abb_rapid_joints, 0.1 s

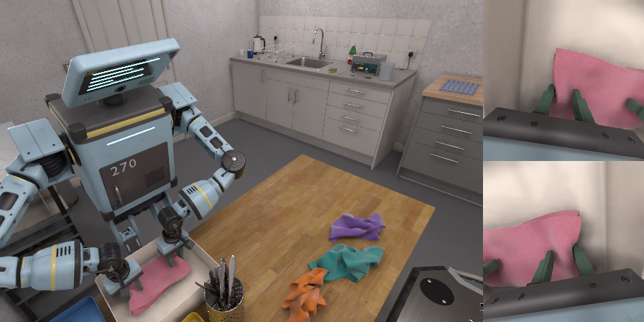R joints 74 52 -102 119 56 -64 73, 314 -211 783, 0 10 -99, 3 -99 -10, 38. L joints 78 10 -106 100 59 -70 99, 310 -38 784, 0 -10 -99, 3 -99 10, 34. Torso joints 492. Base. Camera 981 -277 1651, -62 57 -54, 69 72 -4
T_ROB_R: MoveAbsJ [73.8,52.4,-102.4,118.8,56.4,-63.7,73.0], vmax, fine, tool0;
T_ROB_R: g_MoveTo 37.7;
T_ROB_L: MoveAbsJ [77.6,9.6,-105.9,99.5,59.3,-70.3,99.1], vmax, fine, tool0;
T_ROB_L: g_MoveTo 34.1;
Set_torso [491.8];
Set_base [0.0,0.0,0.0];

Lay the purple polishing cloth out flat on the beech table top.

T_ROB_R: MoveAbsJ [74.0,52.6,-102.6,118.8,55.9,-64.9,73.1], vmax, fine, tool0;
T_ROB_R: g_MoveTo 50.1;
T_ROB_L: MoveAbsJ [77.8,10.0,-106.1,100.0,59.8,-71.2,99.1], vmax, fine, tool0;
T_ROB_L: g_MoveTo 46.1;
Set_base [0.0,0.2,0.0];
